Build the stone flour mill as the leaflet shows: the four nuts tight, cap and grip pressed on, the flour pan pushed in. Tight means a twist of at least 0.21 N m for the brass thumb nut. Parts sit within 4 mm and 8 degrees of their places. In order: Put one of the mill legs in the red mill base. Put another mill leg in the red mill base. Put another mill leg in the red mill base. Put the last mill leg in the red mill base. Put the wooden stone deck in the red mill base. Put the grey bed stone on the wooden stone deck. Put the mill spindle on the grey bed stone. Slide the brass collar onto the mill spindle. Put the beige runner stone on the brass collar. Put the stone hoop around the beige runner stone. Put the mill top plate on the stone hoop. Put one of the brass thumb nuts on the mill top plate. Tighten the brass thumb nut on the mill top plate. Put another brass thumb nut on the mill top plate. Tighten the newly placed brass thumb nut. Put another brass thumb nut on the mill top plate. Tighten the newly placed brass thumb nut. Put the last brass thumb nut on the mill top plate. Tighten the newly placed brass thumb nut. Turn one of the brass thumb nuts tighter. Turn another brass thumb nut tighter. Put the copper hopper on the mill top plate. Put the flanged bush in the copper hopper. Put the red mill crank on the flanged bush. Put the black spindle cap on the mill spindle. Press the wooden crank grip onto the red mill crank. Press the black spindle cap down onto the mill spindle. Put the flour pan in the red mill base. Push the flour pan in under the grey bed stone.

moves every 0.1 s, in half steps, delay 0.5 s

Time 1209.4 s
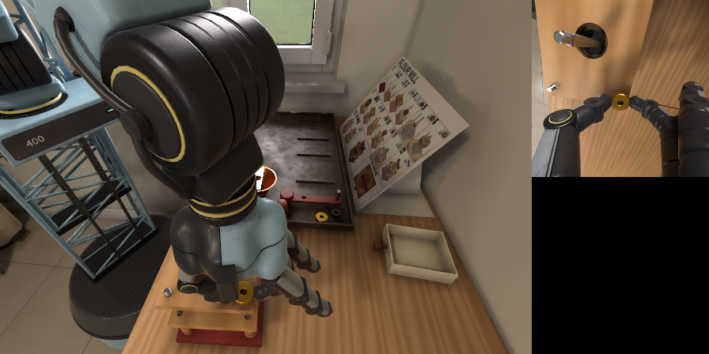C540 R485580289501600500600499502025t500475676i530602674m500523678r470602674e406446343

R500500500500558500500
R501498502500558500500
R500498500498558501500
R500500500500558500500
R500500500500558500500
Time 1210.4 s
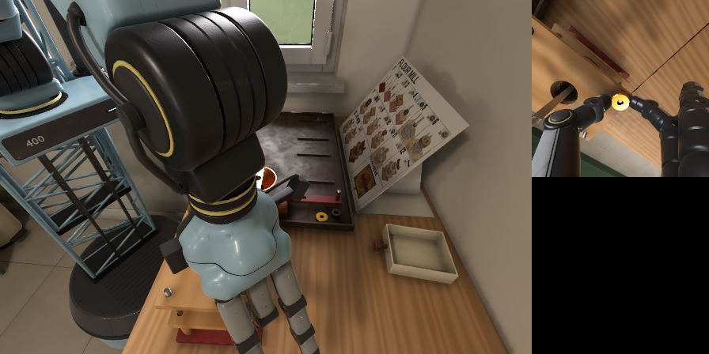C540 R485580289500600500551500414025t500475676i530602674m500523678r470602674e414446353

R502500499500558500500
R502498499500558500500
R502498499498558501500
R500500500498558501500
R500500500500558500500
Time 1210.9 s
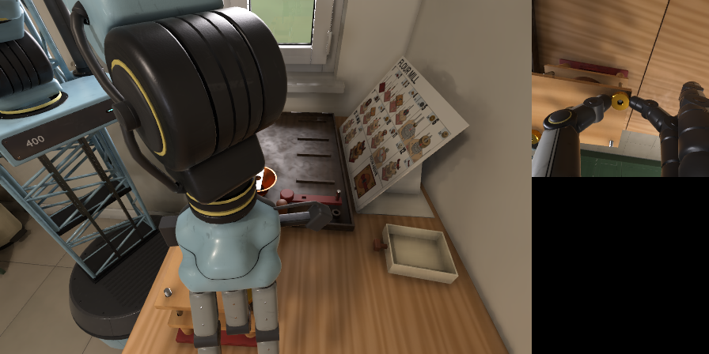C540 R485580289500600500501500400025t500474676i530602674m500523678r470602674e417446358

R500498500500558500500
R500500500500556500500
R500500500500552500500
R499498498500544500500
R502498499500526500500
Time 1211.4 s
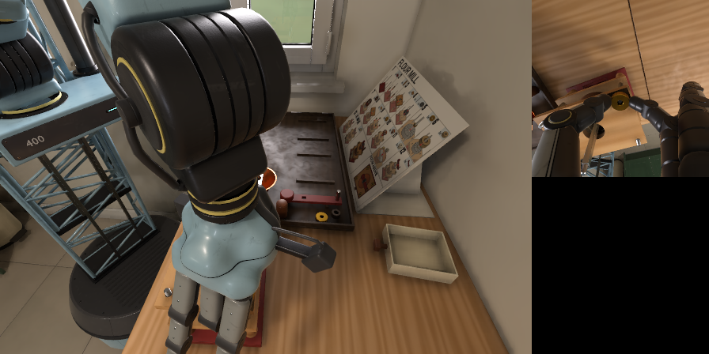C540 R485580289500600500451499413025t500474676i530602674m500523678r470602674e422448363

hold
hold
Ri500506497m500490497
Rt500504499i500503498m500495499r500503498
Rt500499500i500499500m500499500r500501500
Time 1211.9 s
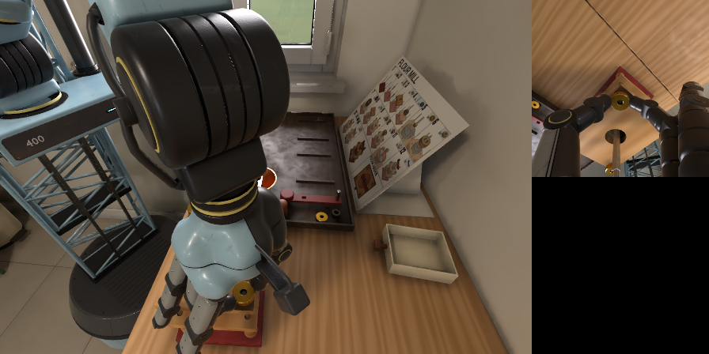C540 R485580289500600500416500446025t500474676i530602674m500523678r470602674e426449367

R499500498i500496502m500501500
Rt500499500i500495503
Rt500499500i500497502m500501500
R500500500t500498500i500500501m500502500r500502499
Rt500495500i500503498m500504500r500503498
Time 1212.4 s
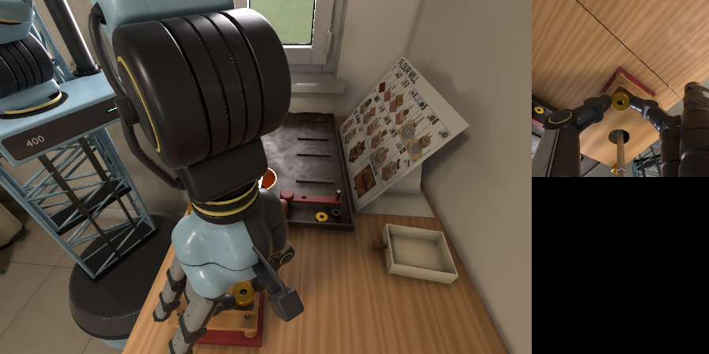C540 R485580289500600500414500449025t500475676i530605672m500523678r470602674e426449367

Ri500506497r500503498
Rt500497500i500509494r500509494
Rt500499500i500517489r500512491
R500500500500486500500i500513491r500518487
R500500500500464500500i500516488
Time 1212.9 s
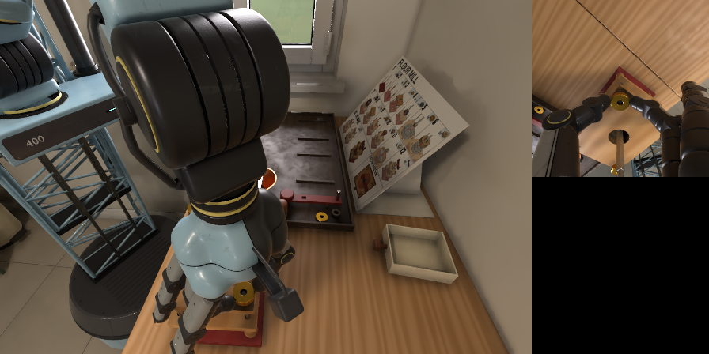C540 R485580289500600500414500449029t500472676i530600675m500525678r470603673e426449367

R500500500500440500500r500511491
R499500498500418500500r500505496
R500500500500406500500i500505495r500505496
R500500500500402500500i500504496
R500498500500402500500r500504496
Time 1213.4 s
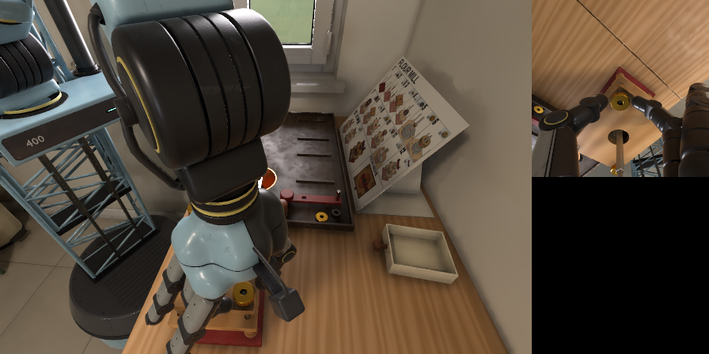C540 R485580289500600500416500446037t500469676i530611668m500528678r470611668e426449367

R500498500502402499500r500504497
R498500501502404499500r500504496
R498500501500404500500r500503497
R498500501500402500500
R499498498500402500500i500505496
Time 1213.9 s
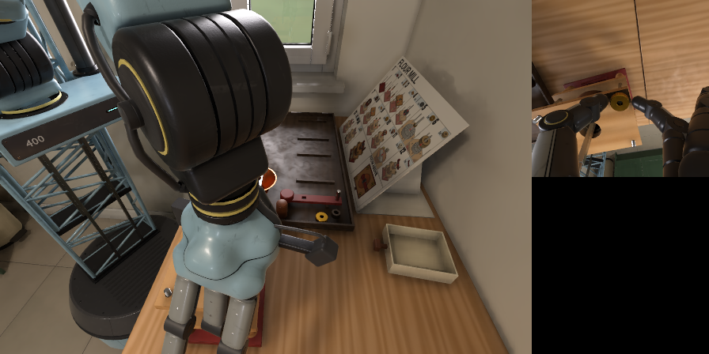C540 R486580289499600500472500404037t500469676i530620661m500529678r470621660e420447360

R499498498503404500500
R500498500503404500500
R500500500500404500500i500501499
R499500498500402500500
R499500498500402500500
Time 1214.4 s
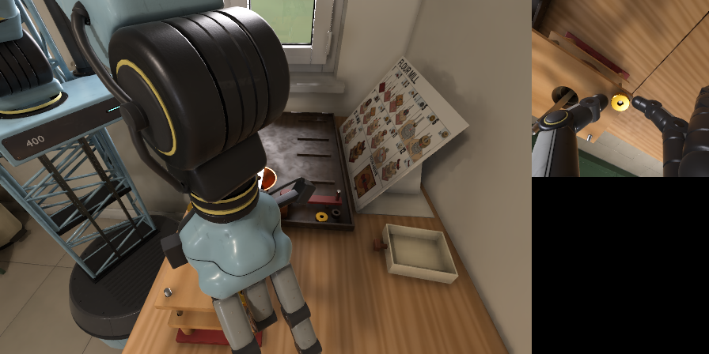C540 R486580289500600499556500417037t500469676i530621661m500529678r470625657e413446352

R500500500502400499500
R500500500502398499500
R500500500500398500500
R500500500500400500500
R498500501500402500500
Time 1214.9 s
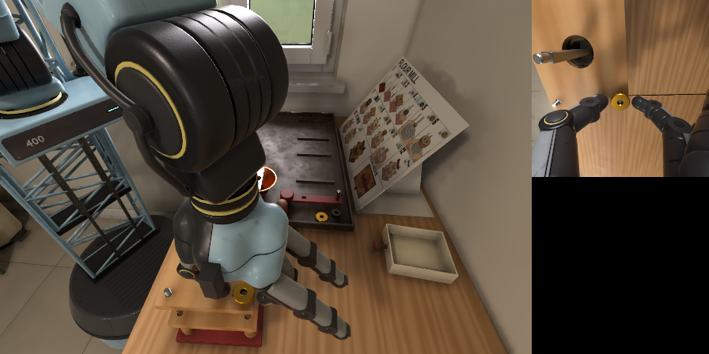C540 R485580289500600500600500490037t500469676i530625657m500529678r470625657e407446344

R497500500500406500500
R498500501500422500500
R500500500500442500500
R500498500500468500500
hold
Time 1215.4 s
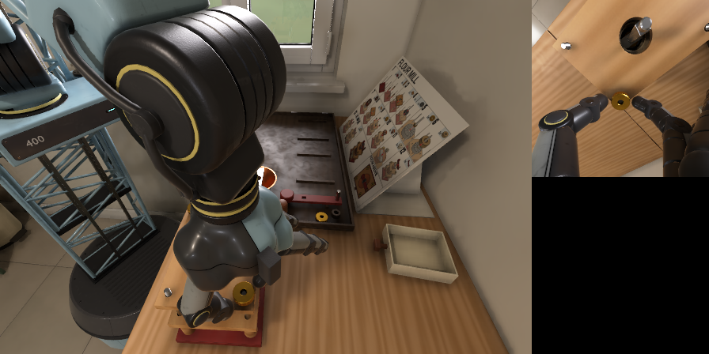C540 R485580289500600500569500573037t500469676i530625657m500529678r470625657e400448336

hold
Rt500501500m500499500
R500500500t500504500m500495500
Rt500505500m500494500
Rt500505500m500494500
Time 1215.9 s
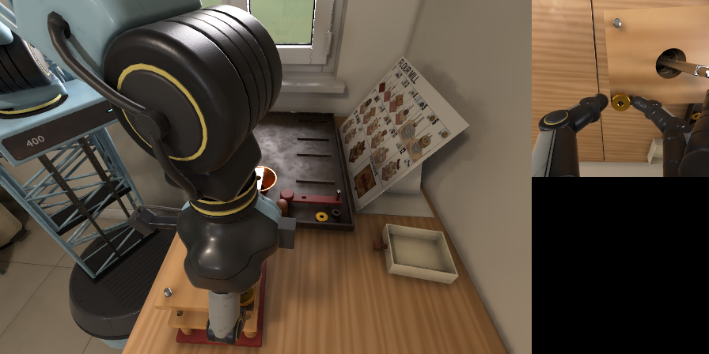C540 R485580289500600500514500599037t500469676i530625657m500529678r470625657e396450330

Rt500505500m500498500
Rt500505500
Rt500502500m500500499
Rt500502499i500499501m500493498r500499501
Rt500505498i500496504m500488496r500494505
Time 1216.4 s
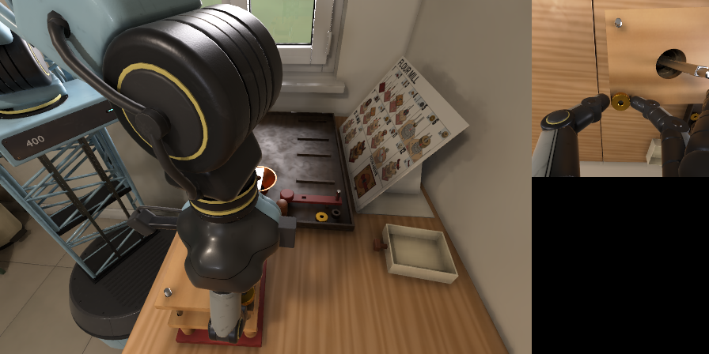C540 R485580289500600500514500599030t500472676i530625657m500525679r470625657e396450330

Rt500507497i500493506m500485495r500493506
Ri500491507r500492506
Ri500490508r500492506
Rt500507498i500493505m500487496r500492506
Ri500497502r500492505
Ri500498501r500492505
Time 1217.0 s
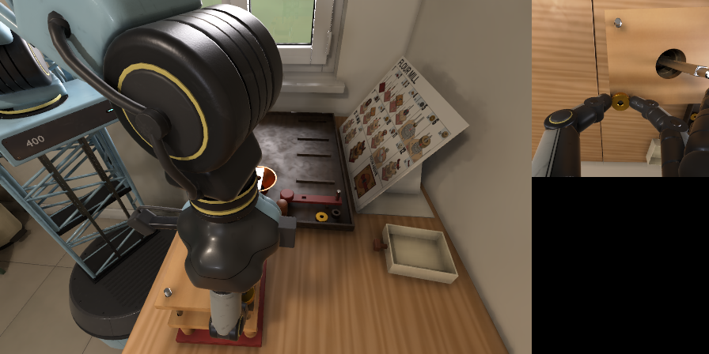C540 R485580289500600500514500599025t500475676i530623659m500523678r470622659e396450330

Ri500497502r500492505
R500500500500510500500i500496502r500492505
R500500500500530500500i500496502r500492505
R500498500500546500500r500492504
R500498500500554500500i500496502
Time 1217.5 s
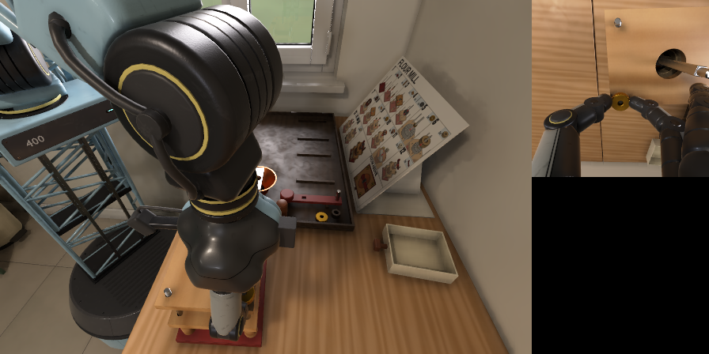C540 R485580289500600500514500599024t500475676i530609669m500523678r470611667e396450330

R500500500500558500500i500495503
R500500500500558500500i500495503r500497501
R499500498500558500500
R499500498500558500500
R500500500500558500500
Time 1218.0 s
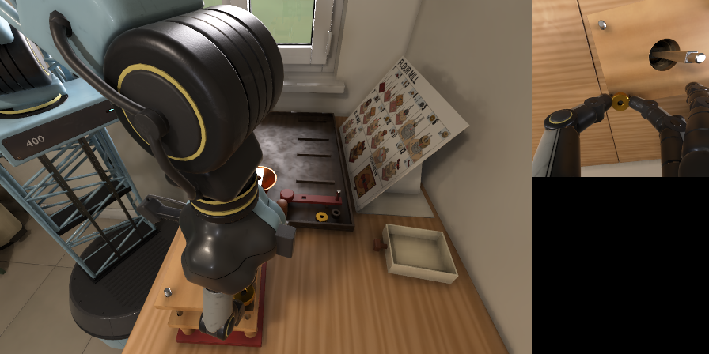C540 R485580289500600500536500593024t500475676i530604672m500523678r470598675e397449332

R500500500498558501500
R499498498498558501500
R499498498500558500500
R499500498500558500500
R500500500500558500500
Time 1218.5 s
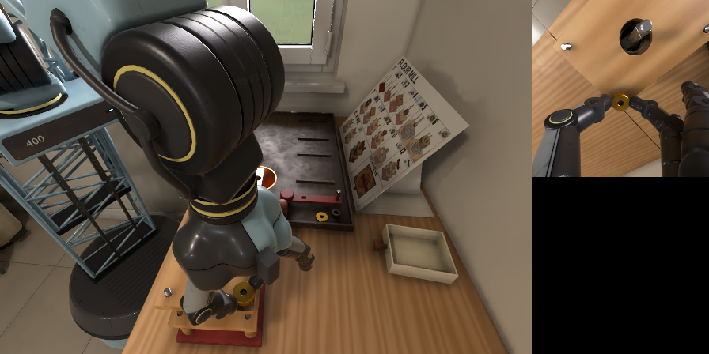C540 R485580289500600500578500562024t500476676i530599675m500523678r470594676e401447336

R498500501498558501500
R497500500498558501500
R499500498500558500500
R499500498500558500500
R498500501500558500500
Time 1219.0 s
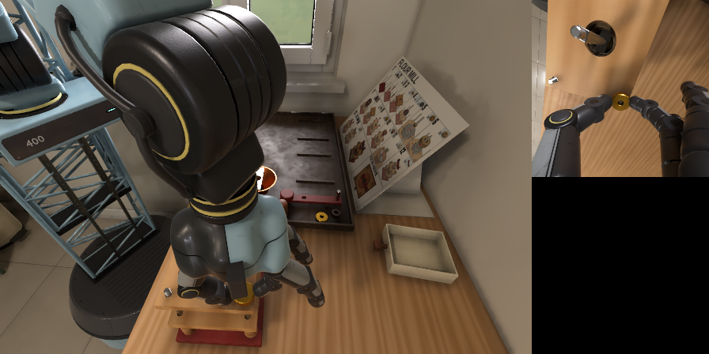C540 R485580289500600500599500515024t500476676i530599675m500523678r470594676e405446341

R498500501498558501500
R497500500498558501500
R500500500500558500500
R500500500500558500500
R498500501500558500500
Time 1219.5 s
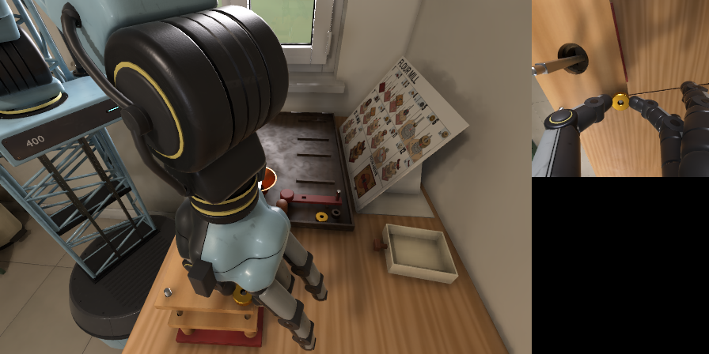C540 R485580289500600500593500463024t500476676i530599675m500523678r470594676e408446346

R498500501498558501500
R498500501500558500500
R498500501500558500500
R497500500500558500500
R500500500498558501500
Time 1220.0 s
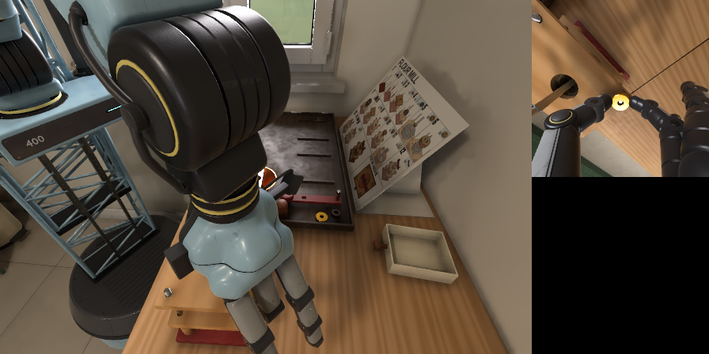C540 R485580289500600500562500421024t500476676i530599675m500523678r470594676e413446351

R500500500498558501500
R498500501500558500500
R498500501500556500500
R498500501500556500500
R500500500500558500500
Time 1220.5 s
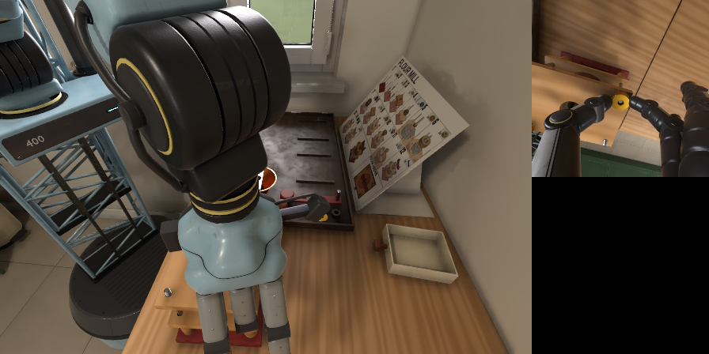C540 R486580289499600500514500401024t500476676i530599675m500523678r470594676e417446356

R500500500500558500500
R498500501500558500500
R500500503498558501500
R501500502498556501500
R501500502500552500500
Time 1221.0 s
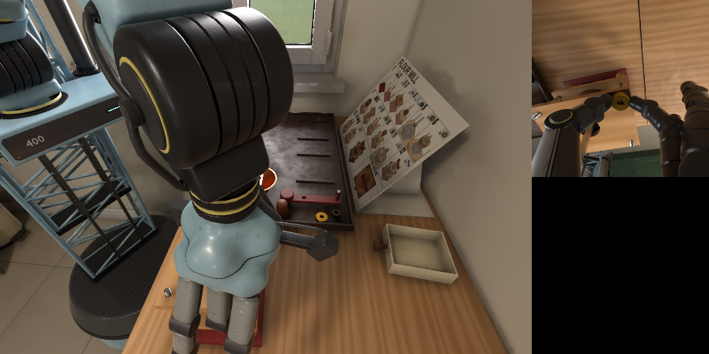C540 R486580289499600500463500407024t500476676i530599675m500523678r470594676e421447361

R498500501500538500500
R498500501500520500500
hold
hold
Rt500506498m500490497
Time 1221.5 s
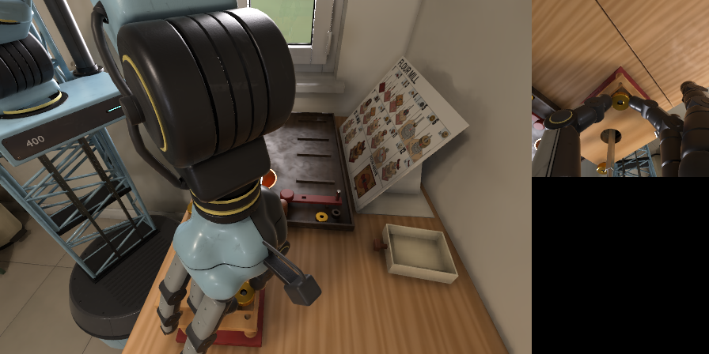C540 R486580289499600500422499438024t500476676i530599675m500523678r470594676e425449366

R500500503502496499500t500502499m500496499
R500500503502476499500t500499500m500501500
R500500500502452499500
R500500500500428500500t500499500
R500500500500412500500t500499500m500500499
R500500500500402500500t500497500m500502500
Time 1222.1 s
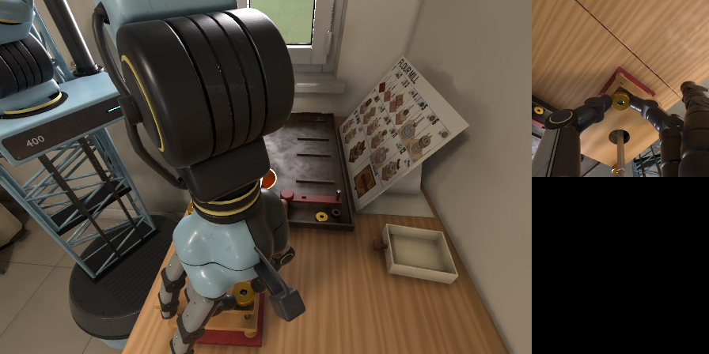C540 R486580289499600500414499449024t500475676i530599675m500523678r470594676e427450368

R500500500502398499500t500495500i500507496m500505500r500509496
R500500500502398499500i500514491r500517491
R499498498500398500500i500515490m500503500r500517491
R500498500500398500500i500515490m500500499r500516489
R500498500500398500500i500513490m500499500r500515489
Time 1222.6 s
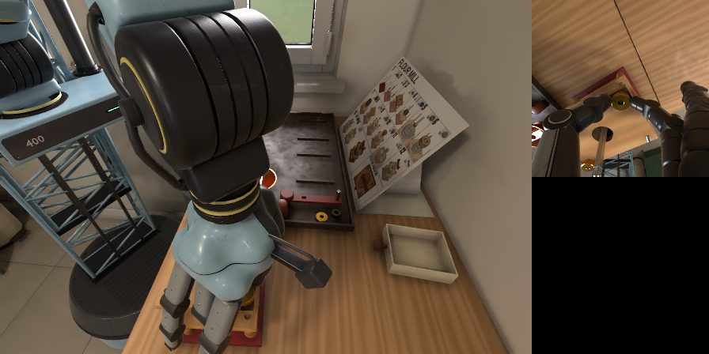C540 R486580289499600500446500416028t500474676i530599675m500525678r470594676e423448363

R500500500502398499500i500510492r500512491
R500500500502398499500r500508494
R500500500500398500500i500505496
R500500500500398500500i500505496r500501499
R500500500500400500500i500503497
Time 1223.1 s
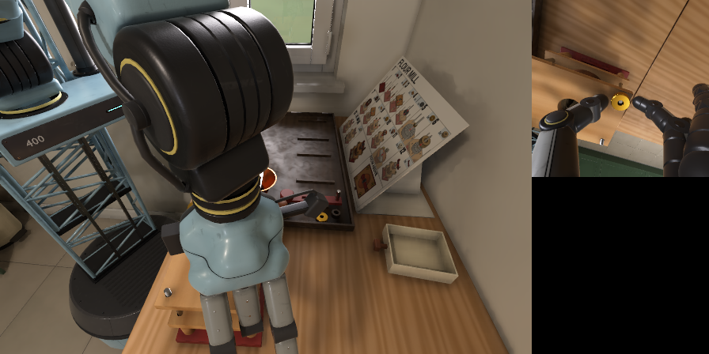C540 R486580289499600500534500406037t500469676i530614666m500530678r470612667e416446355

R499500498500400500500
R499500498500402500500i500501498
R500500500500402500500i500504497
R500500500500404500500i500503497
R500500500500404500500i500504496
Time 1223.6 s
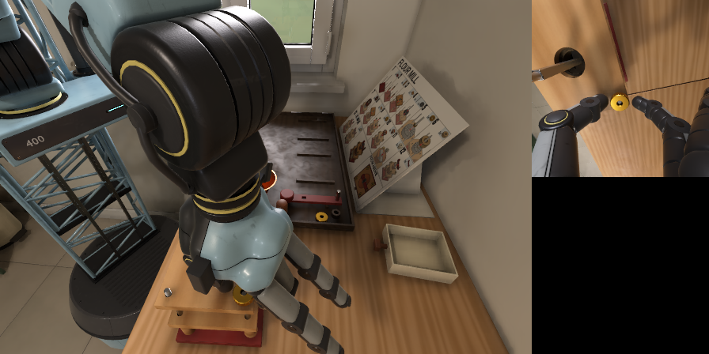C540 R486580290500600499596500470037t500469676i530624658m500529678r470624658e409446346

R499500498500404500500i500501499
R499498498500404500500
R499500498500416500500
R498500501500434500500
R501500502500460500500
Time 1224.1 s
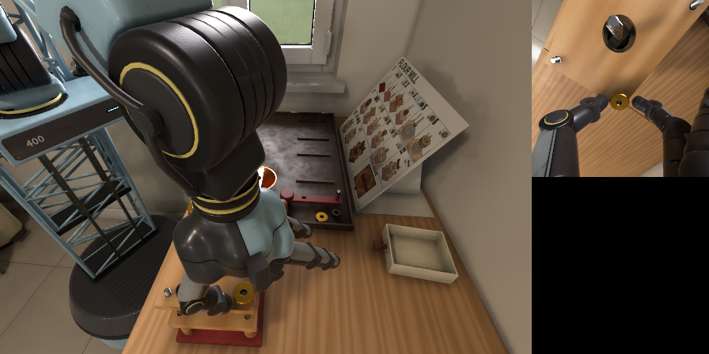C540 R485580289500600499583500556037t500469676i530624658m500529678r470625657e402447338

R500498500500484500500
hold
R500500500
Rt500501500m500498500
Rt500505500m500495500
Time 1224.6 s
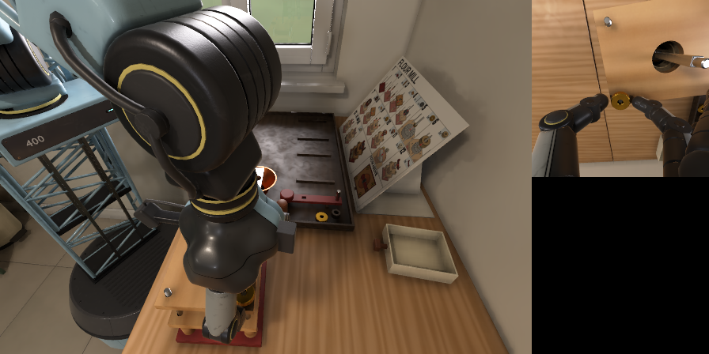C540 R485580289501600499520501598037t500469676i530625657m500529678r470625657e396449331

Rm500494500
Rt500505500m500494500
Rt500505500m500494500
Rt500501500m500498499
Rt500503499i500498502m500493498r500498501
Rt500506498i500493506m500489496r500494505
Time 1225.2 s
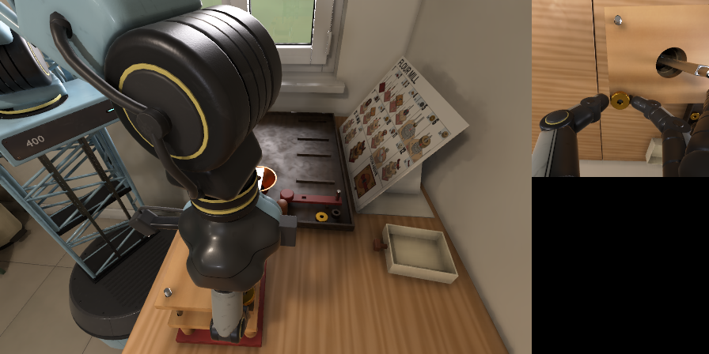C540 R485580289501600499513501599032t500471676i530625657m500526678r470625657e396449330

Rt500508497m500487495r500493506
Ri500492506r500492506
Rt500508498i500492506m500487496r500492506
Ri500492506r500492506
Ri500492505r500492505
Ri500492505r500492505
Ri500492505r500492505
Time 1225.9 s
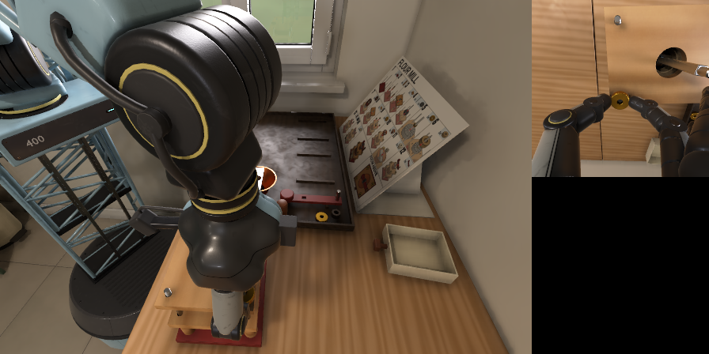C540 R485580289501600499513500599025t500474676i530620661m500522678r470620661e396449330

Ri500492505r500492505
Rt500508497i500492504r500492505
hold
R500500500500516500500
R500500500500534500500i500496502r500499500
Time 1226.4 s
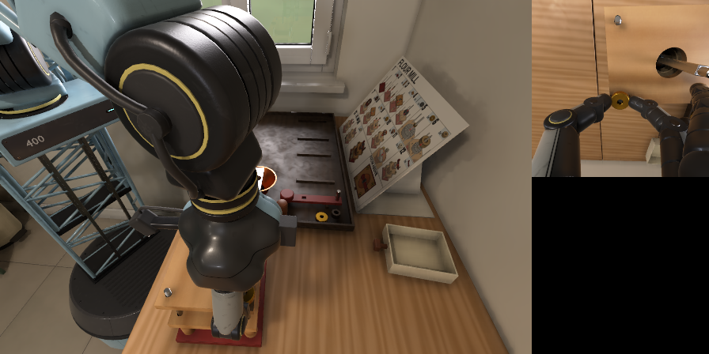C540 R485580289501600499513500599025t500475676i530608670m500522678r470608670e396449330

R500500500500548500500
R500500500500554500500
R500500500500558500500r500498500
R498500501500560500500
R498500501500558500500r500497501
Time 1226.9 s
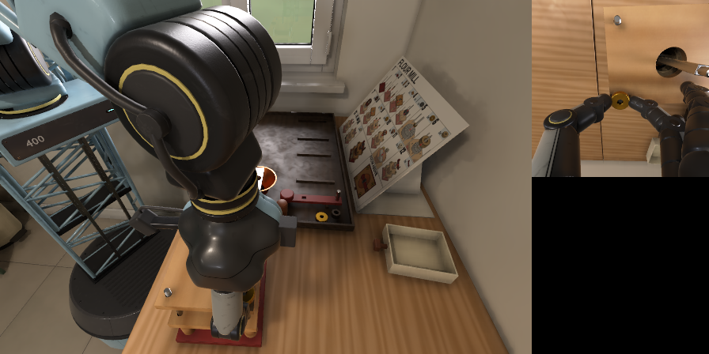C540 R485580289501600499517500599024t500475676i530598675m500523678r470598675e396449330

R500498500500558500500
R500498500500558500500
R500500500500558500500
R498500501500558500500
R498500501502558499500
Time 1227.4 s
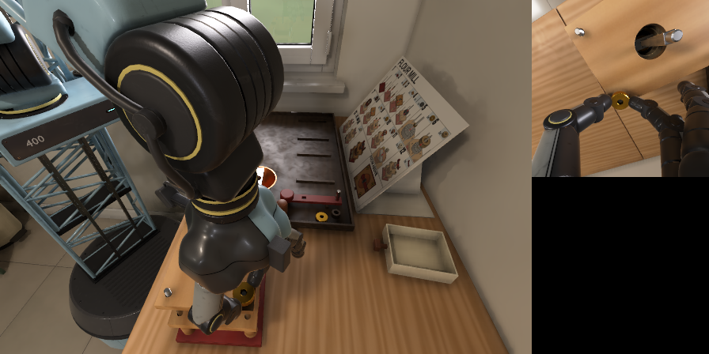C540 R485580289501600499561500579024t500475676i530595677m500522678r470596676e399448335

R501500502500558500500
R500500500500558500500
R500500503500558500500
R498498501500558500500
R498498501500558500500
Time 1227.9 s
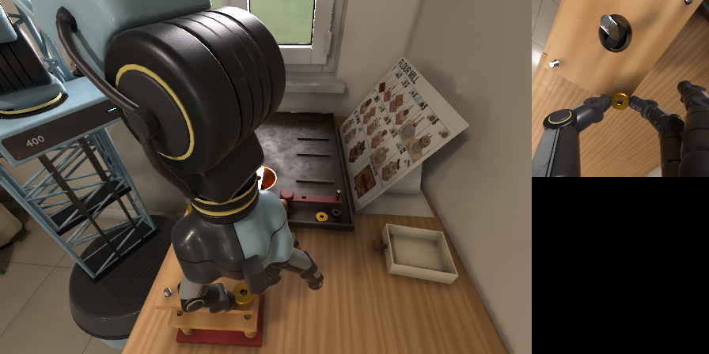C540 R485580289500600499592500538024t500475676i530595677m500522678r470594676e403447340

R501500502500558500500
R501500502500558500500
R501500502500558500500
R501498502500558500500
R501498502500558500500
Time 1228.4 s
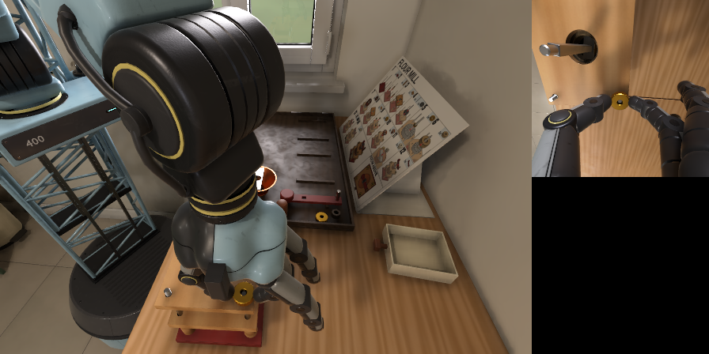C540 R485580289501600499599499486024t500474676i530595677m500522678r470594676e407446345

R500500500502558499500
R501500502500556500500
R501498502500556500500
R501498502500558500500
R500500500500558500500
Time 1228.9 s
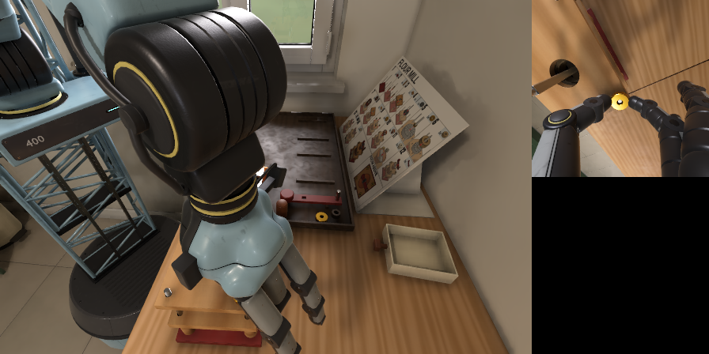C540 R485580289500600499579499438024t500474676i530595677m500522678r470594676e411446350

R500500500500558500500
R501500502500558500500
R501500502500558500500
R501500502500558500500
R500498500499558498500
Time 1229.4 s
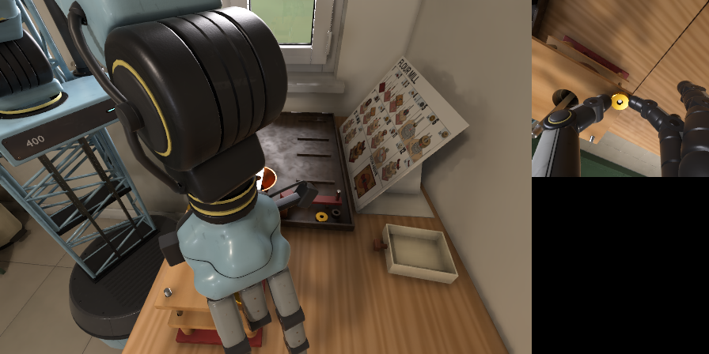C540 R485580289500600500538499407024t500474676i530595677m500522678r470594676e415446355

R500498500499558498500
R500500500500558500500
R500500500500558500500
R500498500500558500500
R500498500500558500500
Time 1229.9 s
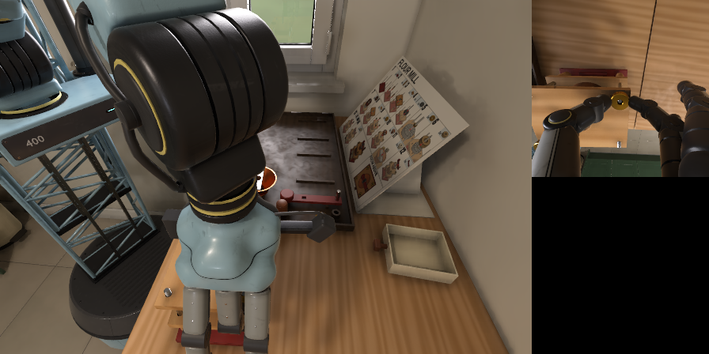C540 R485580289500600500486500401024t500475676i530595677m500522678r470594676e419447359

R502500499500554500500
R500500500500550500500
R500500500500536500500
hold
R500498500500504500500
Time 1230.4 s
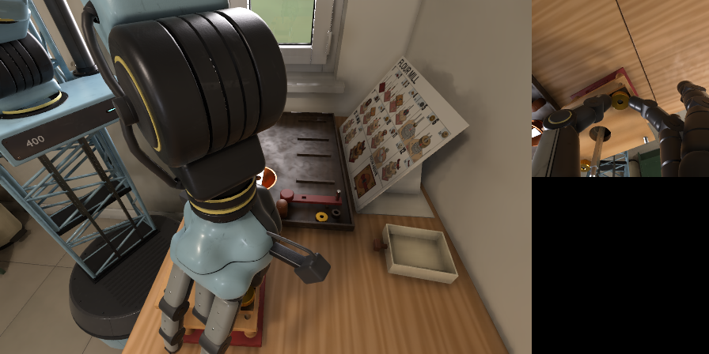C540 R485580289500600499438500422024t500475676i530595677m500522678r470594676e423448365

hold
hold
Rt500504499m500494498
R500500500502500499500t500499500m500500501
R500500500502486499500m500501500
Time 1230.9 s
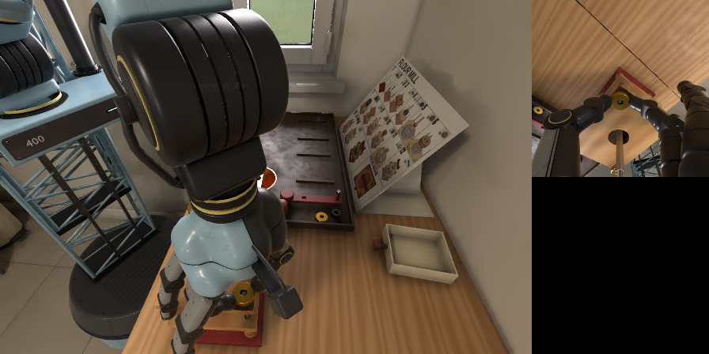C540 R485580289500600499414500449024t500475676i530595677m500522678r470594676e426449368

R500500500500464500500t500499500
R500500500500438500500t500499500m500500499
R499500498500418500500t500498500m500501500
R499498498500406500500t500495500i500504498m500505500r500504498
R500498500501402502500t500495500i500517491m500506499r500515492
R498498501501402502500i500520488m500504499r500517491
R500500500502402499500t500499500i500520487r500516490
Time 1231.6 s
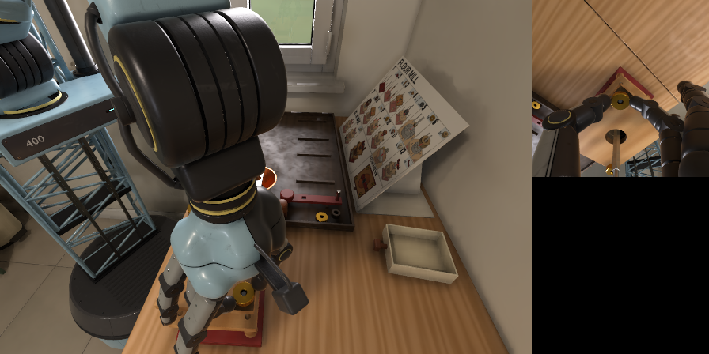C540 R485580289500600500420500440027t500473676i530595677m500524679r470594676e425449367

R500500500502400499500i500513490r500515490
R500500500500398500500i500511492r500513491
R500500500500398500500r500510492
R499500498500398500500i500504496
R497500500500398500500i500502498r500503497
